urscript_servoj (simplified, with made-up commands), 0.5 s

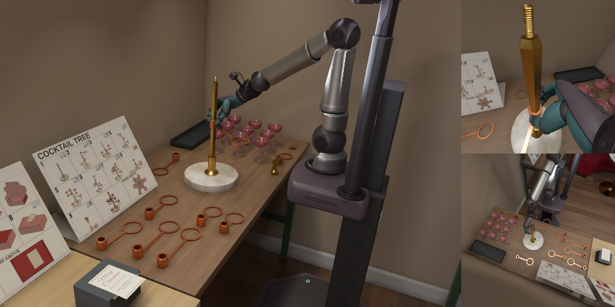R joints 18 1 6 124 55 18 -16, 504 4 255, 24 52 -82, 86 -50 -6, 23, tips 14 26 124, 24 64 125, 6 65 125, -10 43 56, -22 41 51. Torso joints 620. Base. Camera -151 1326 775, 37 -84 -41, -90 -42 6
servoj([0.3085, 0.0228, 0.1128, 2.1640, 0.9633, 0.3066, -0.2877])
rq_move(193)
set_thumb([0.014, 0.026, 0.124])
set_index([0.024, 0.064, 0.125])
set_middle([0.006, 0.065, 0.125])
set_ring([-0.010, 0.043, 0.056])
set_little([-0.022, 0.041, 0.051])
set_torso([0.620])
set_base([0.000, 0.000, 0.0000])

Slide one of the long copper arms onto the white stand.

servoj([0.3683, 0.0244, 0.1708, 2.1644, 0.9601, 0.3081, -0.2864])
rq_move(233)
set_thumb([0.020, 0.059, 0.111])
set_index([0.021, 0.047, 0.119])
set_middle([0.005, 0.050, 0.120])
set_little([-0.021, 0.041, 0.051])
set_torso([0.568])
set_base([0.000, 0.000, -0.0004])
